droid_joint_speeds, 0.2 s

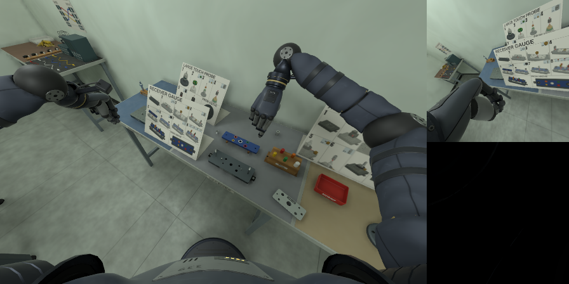R joints 84 36 -71 80 120 -112 -95, 485 -177 321, 0 0 -100, -87 50 0, 27, tips 15 18 125, 15 76 125, 6 44 75, -10 40 66, -21 39 60. L joints 99 76 -90 116 67 -73 53, 520 359 331, 0 0 -100, -99 -17 0, 0, tips 15 -45 123, 24 -50 125, 6 -51 125, -10 -43 56, -22 -42 51. Torso joints 819. Base. Head 0 50. Camera 128 -1 676, 64 0 -77, 0 -100 0

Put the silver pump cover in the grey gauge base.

[0.00, -0.02, -0.01, -0.04, -0.01, -0.01, -0.02, 0.72, 0.000, 0.000, 0.000, 0.000, 0.000, 0.000, 0.000, 0.000, 0.000, 0.000, 0.000, 0.000, 0.000, 0.000, 0.000, -0.01, -0.01, -0.01, -0.03, 0.00, 0.02, -0.01, 1.00, 0.000, 0.000, 0.000, 0.000, 0.000, 0.000, 0.000, 0.000, 0.000, 0.000, 0.000, 0.000, 0.000, 0.000, 0.000, 0.000, -0.110, 0.006, -0.57, 0.00, 0.00]
